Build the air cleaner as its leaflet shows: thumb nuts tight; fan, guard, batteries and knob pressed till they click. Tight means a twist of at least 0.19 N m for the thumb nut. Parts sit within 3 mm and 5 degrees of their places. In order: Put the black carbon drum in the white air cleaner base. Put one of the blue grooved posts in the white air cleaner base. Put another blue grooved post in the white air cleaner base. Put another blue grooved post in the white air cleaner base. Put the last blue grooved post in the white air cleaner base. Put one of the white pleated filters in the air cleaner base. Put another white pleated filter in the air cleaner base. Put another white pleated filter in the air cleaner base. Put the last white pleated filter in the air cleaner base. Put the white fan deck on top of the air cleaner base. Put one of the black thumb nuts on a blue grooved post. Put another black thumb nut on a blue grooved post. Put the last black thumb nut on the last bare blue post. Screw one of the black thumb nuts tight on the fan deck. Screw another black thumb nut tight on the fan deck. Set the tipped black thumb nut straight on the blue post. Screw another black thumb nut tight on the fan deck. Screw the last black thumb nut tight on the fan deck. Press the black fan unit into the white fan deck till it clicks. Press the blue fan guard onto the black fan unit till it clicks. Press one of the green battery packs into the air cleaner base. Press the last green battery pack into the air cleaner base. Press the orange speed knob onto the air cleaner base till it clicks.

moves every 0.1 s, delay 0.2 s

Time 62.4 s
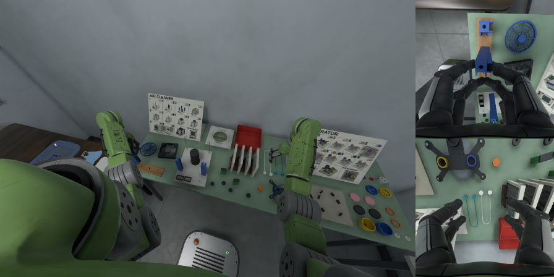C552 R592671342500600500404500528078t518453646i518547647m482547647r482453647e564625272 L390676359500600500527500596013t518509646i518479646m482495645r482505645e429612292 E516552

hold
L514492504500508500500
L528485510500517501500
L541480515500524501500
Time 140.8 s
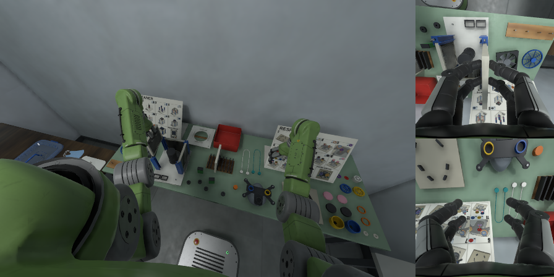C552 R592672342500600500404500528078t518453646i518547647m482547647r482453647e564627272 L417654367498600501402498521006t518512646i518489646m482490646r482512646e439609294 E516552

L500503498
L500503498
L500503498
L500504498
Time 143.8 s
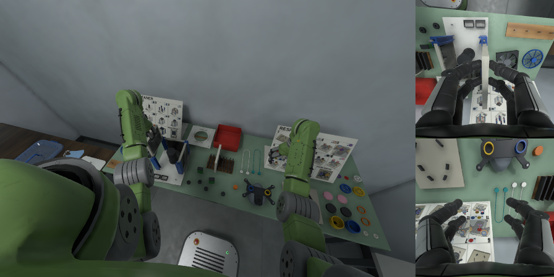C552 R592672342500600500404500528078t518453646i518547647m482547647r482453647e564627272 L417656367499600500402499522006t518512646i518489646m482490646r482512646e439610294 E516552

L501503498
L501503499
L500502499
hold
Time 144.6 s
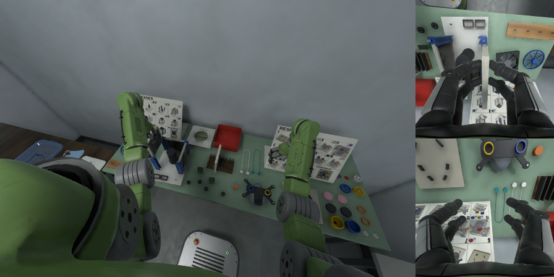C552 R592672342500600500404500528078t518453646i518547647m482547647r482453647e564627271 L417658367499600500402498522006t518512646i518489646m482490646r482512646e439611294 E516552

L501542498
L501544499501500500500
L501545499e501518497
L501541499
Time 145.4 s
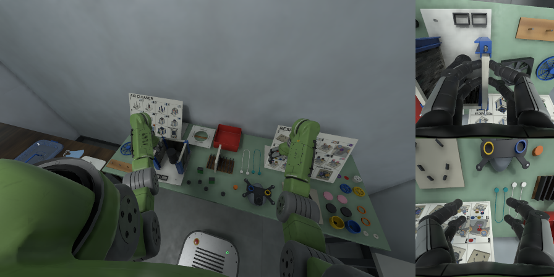C552 R592672342500600500404500528078t518453646i518547647m482547647r482453647e564627271 L417687366499600500402499522006t518511646i518489646m482490646r482512646e440624292 E516552

hold
hold
L500499499
L499498499500499500500
hold
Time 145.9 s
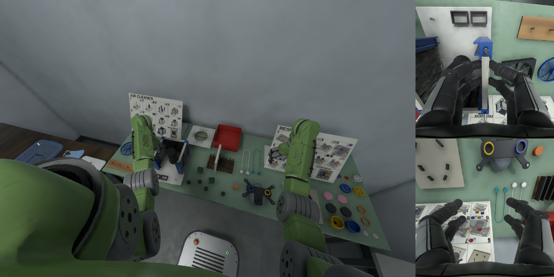C552 R592672342500600500404500528078t518453646i518547647m482547647r482453647e564627272 L417688367499600501402499522006t519512646i518489646m482490646r482512646e439624292 E516552

L498498499500499500500
hold
L500499499
L501500499
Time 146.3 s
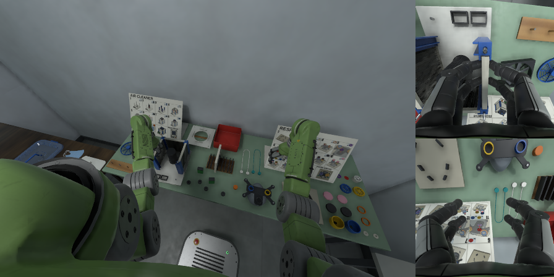C552 R592672342500600500404500528078t518453646i518547647m482547647r482453647e564627271 L416688367499600500402499521006t518512646i518489646m482490646r482512645e439624292 E516552

L501501499
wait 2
L501499499
L502498498
hold
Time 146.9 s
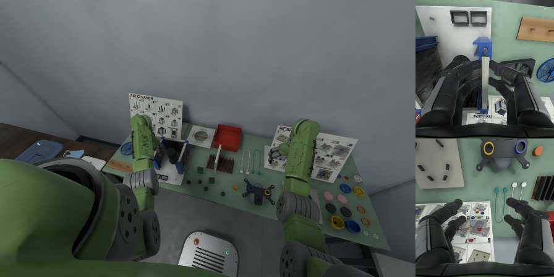C552 R592672342500600500404500528078t518453646i518547647m482547647r482453647e564627272 L417688367499600501402499521006t519512646i518489646m482490646r482512645e439624292 E516552

hold
L501499499
hold
hold
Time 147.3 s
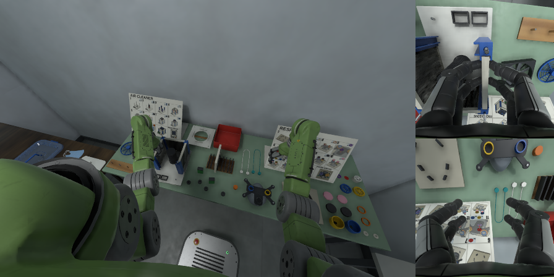C552 R592672342500600500404500528078t518453646i518547647m482547647r482453647e564627271 L417688366499600500402499521006t519512646i518489646m482490646r482512646e440624292 E516552

L500500499
hold
L500500499
hold
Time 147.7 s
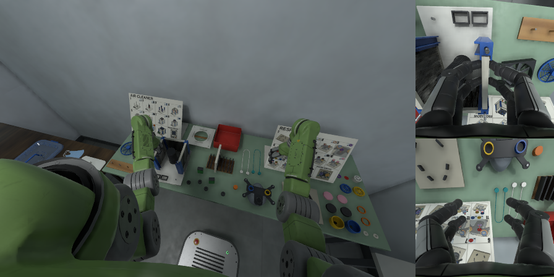C552 R592672342500600500404500528078t518453646i518547647m482547647r482453647e564627272 L417688367499600501402499521006t519512646i518489646m482490646r482512645e440624292 E516552

Li500529484m500528484r500470482
Lt500484492i500522489m500522489r500476488
Lt500494498i500508497m500508497r500491497
Lt500501500i500499500m500499500r500501500
Lt500501500r500501500
Lt500502500i500499500m500499500r500502500
Lt500502500i500499500m500498500r500502500
Lt500505500i500494500m500494500r500505500
Lt500505500i500494500m500493500r500505500
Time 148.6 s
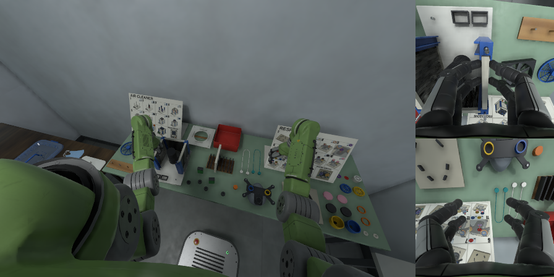C552 R592672342500600500404500528078t518453646i518547647m482547647r482453647e564627272 L417689367499600500402499521012t519515646i518487646m482487647r482515646e440624292 E516552

Lr500503500
hold
hold
Li500499500
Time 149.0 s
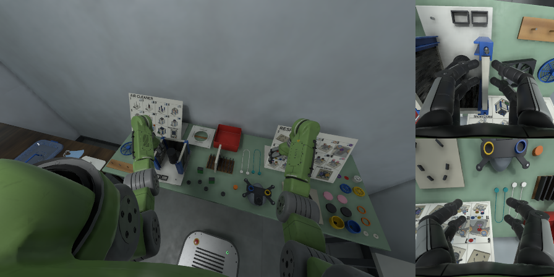C552 R592672342500600500404500528078t518453646i518547647m482547647r482453647e564627272 L417689367499600501402499521023t519520646i518481646m482480647r482519646e440624292 E516552

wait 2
L501485498
L504470498
L516462498
L530465496500501500500
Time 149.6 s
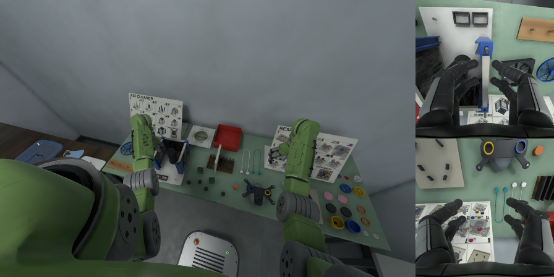C552 R592672342500600500404500528078t518453646i518547647m482547647r482453647e564627271 L418683366499600501402499521023t519520646i518480646m482480647r482519646e440623291 E516552

L544478494
L553493494499501500500
L557503494499501499500
L556504495
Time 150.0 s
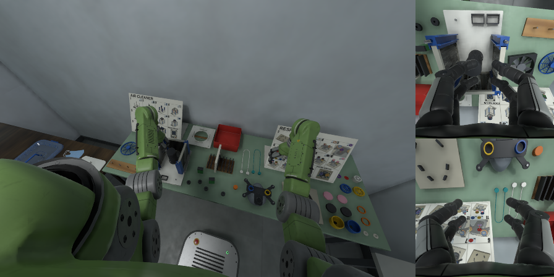C552 R592672342500600500404500528078t518453646i518547647m482547647r482453647e564627272 L434674365498600501402498522023t519520646i518480646m482480647r482519646e446621289 E516552

L555505494500501499500e517502495
L555505494500502499500
L555505493
L555505493500501499500
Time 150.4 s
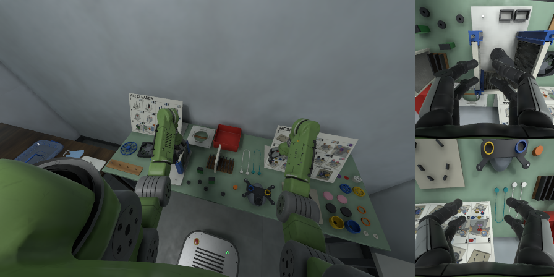C552 R592672342500600500404500528078t518453646i518547647m482547647r482453647e564627272 L457676363499600501403499524023t519520646i518480646m482480647r482519646e453623286 E516552

L555504494500501499500
L556504495
L555505495500501499500
L554505494500502499500
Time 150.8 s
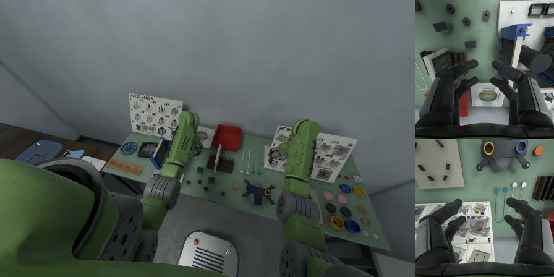C552 R592672342500600500404500528078t518453646i518547647m482547647r482453647e564627272 L480679361499600500403499525023t519520646i518480646m482480647r482519646e460625286 E516552

L551504494
L546503495
L536502496500501498500
L525501497
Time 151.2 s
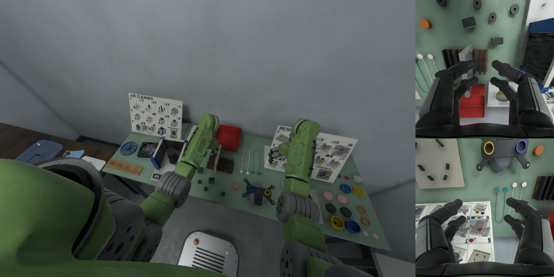C552 R592673342500600500404500528078t518453646i518547647m482547647r482453647e564627271 L501681359499600500404499526023t519520646i518480646m482480647r482519646e468625289 E516552

L513500498
L506500498
hold
hold
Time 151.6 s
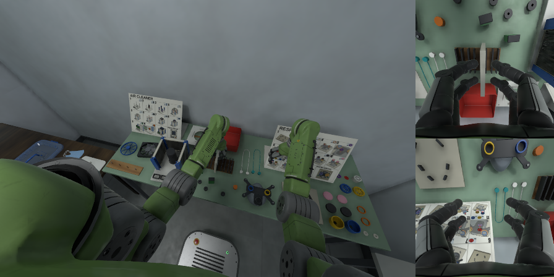C552 R592673342500600500404500528078t518453646i518547647m482547647r482453647e564627271 L509681358500600500404500527023t519520646i518480646m482480647r482519646e471624290 E516552

hold
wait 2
L498500499
hold
hold
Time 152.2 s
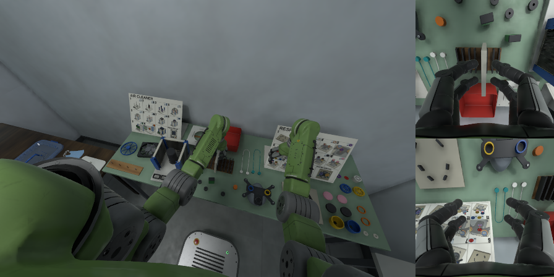C552 R592673342500600500404500528078t518453646i518547647m482547647r482453647e564627272 L509681358500600500404500527023t519520646i518480646m482480647r482519646e471625290 E516552

hold
L500510499
L500520499
L500524499500499500500
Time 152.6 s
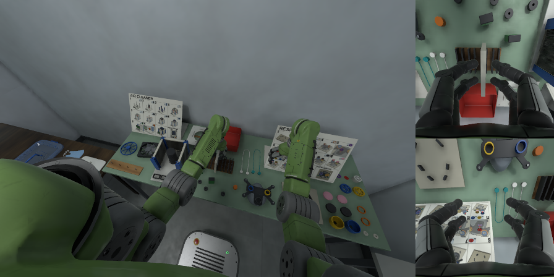C552 R592672342500600500404500528078t518453646i518547647m482547647r482453647e564627272 L509682358500600500404500527023t519520646i518480646m482480647r482519646e471625290 E516552

L500519499
L499511499
L499504498
hold
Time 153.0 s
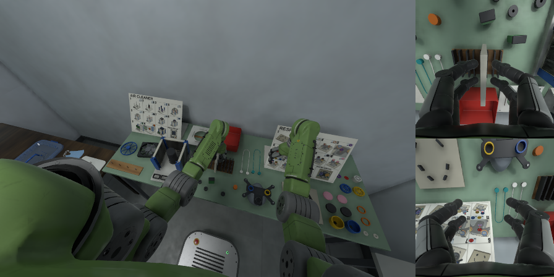C552 R592673342500600500404500528078t518453646i518547647m482547647r482453647e564627271 L509691358500600500404500526023t519520646i518480646m482480647r482519646e471628290 E516552

hold
Lt500498500i500502500m500503500r500498500
Lt500496500i500504500m500505500r500496500
Li500504500m500505500
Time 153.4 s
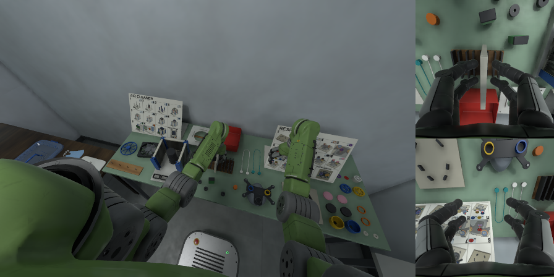C552 R592672342500600500404500528078t518453646i518547647m482547647r482453647e564627272 L509691358500600500404500526023t519519646i518480646m482481647r482519646e471628290 E516552

Lt500496500i500504500m500505500r500496500
Lt500496500i500504500m500505500r500496500
Lt500496500i500504500m500505500r500496500
Lt500496500i500504500m500505500r500496500
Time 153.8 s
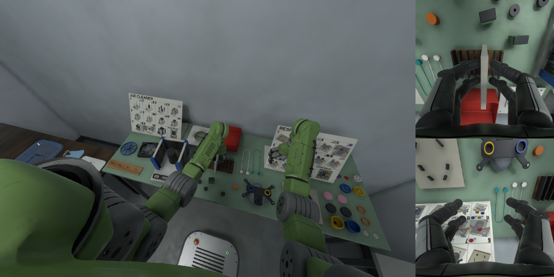C552 R592673342500600500404500528078t518453646i518547647m482547647r482453647e564627271 L509691358500600500404500526014t519515646i518485646m482486647r482515646e471628290 E516552

Lt500501500i500502500m500500499r500501500
Lt500493497i500512495m500513494r500489495
Lt500484492i500523488m500525487r500477488
Lt500478489i500530483m500532482r500469483
